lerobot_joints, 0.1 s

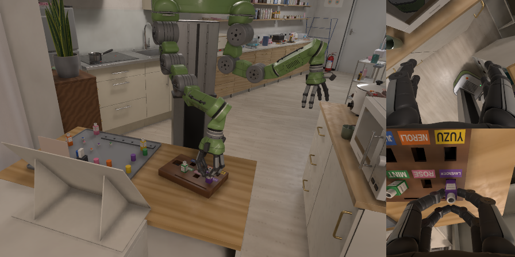R joints -14 37 20 39 135 110 113, 669 -90 81, 14 -14 -98, 70 71 0, 16, tips 18 -15 146, 18 17 146, -18 6 144, -18 -5 144. L joints 45 -17 87 57 66 -155 137, 391 510 253, 15 14 -98, 46 -89 -6, 126, tips 18 74 147, 18 -74 147, -18 -74 147, -18 74 147. Torso joints 802. Base. Camera 1476 -318 672, -88 18 -43, 18 98 4
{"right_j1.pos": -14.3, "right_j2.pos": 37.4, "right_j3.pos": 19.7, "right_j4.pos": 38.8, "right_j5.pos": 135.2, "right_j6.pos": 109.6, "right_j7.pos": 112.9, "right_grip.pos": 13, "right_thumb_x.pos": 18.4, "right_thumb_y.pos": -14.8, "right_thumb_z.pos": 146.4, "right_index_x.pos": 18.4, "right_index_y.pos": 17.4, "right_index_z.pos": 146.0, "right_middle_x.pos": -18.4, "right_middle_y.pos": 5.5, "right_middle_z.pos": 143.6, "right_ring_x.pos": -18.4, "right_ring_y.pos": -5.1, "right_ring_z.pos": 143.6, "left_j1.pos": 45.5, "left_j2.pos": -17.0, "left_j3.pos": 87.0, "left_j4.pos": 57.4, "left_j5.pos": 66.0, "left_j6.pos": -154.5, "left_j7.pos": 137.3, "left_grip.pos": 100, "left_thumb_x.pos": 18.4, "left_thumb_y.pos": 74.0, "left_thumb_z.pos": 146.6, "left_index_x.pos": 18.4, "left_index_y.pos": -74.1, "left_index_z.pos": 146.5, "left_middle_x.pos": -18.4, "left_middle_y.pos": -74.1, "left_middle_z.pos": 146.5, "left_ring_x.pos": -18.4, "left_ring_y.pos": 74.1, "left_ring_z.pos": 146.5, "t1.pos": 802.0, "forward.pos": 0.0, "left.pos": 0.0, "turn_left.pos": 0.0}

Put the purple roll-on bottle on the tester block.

{"right_j1.pos": -14.2, "right_j2.pos": 37.9, "right_j3.pos": 18.0, "right_j4.pos": 38.5, "right_j5.pos": 136.4, "right_j6.pos": 107.4, "right_j7.pos": 114.2, "right_grip.pos": 1, "right_thumb_x.pos": 18.4, "right_thumb_y.pos": 0.9, "right_thumb_z.pos": 139.8, "right_index_x.pos": 18.4, "right_index_y.pos": -5.2, "right_index_z.pos": 136.5, "right_middle_x.pos": -18.4, "right_middle_y.pos": -9.7, "right_middle_z.pos": 136.0, "right_ring_x.pos": -18.4, "right_ring_y.pos": 10.4, "right_ring_z.pos": 135.3, "left_j1.pos": 45.5, "left_j2.pos": -17.0, "left_j3.pos": 87.1, "left_j4.pos": 57.4, "left_j5.pos": 66.0, "left_j6.pos": -154.5, "left_j7.pos": 137.3, "left_grip.pos": 100, "left_thumb_x.pos": 18.4, "left_thumb_y.pos": 74.0, "left_thumb_z.pos": 146.6, "left_index_x.pos": 18.4, "left_index_y.pos": -74.1, "left_index_z.pos": 146.5, "left_middle_x.pos": -18.4, "left_middle_y.pos": -74.1, "left_middle_z.pos": 146.5, "left_ring_x.pos": -18.4, "left_ring_y.pos": 74.1, "left_ring_z.pos": 146.5, "t1.pos": 802.0, "forward.pos": -0.1, "left.pos": 0.0, "turn_left.pos": 0.0}
